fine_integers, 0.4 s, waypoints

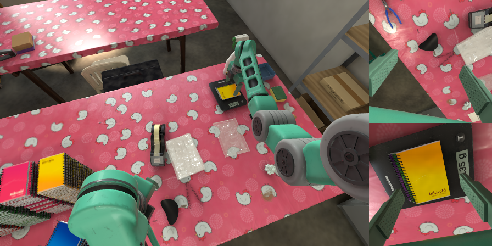R 253 -721 856, 0 -1 -100, -69 72 -1, 93. L 330 -12 1090, 0 0 -100, 0 -100 0, 104. Base. Camera 228 -57 1602, 20 -41 -89, -90 -44 0
25302,-72111,85636,11757,-29102,138,9313,32992,-1178,109034,-31413,-1,3,10400,0,0,0

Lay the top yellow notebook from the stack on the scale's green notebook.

22032,-65845,93268,11788,-29178,-81,9313,32968,-1141,109031,-31416,0,-1,10400,9,20,2
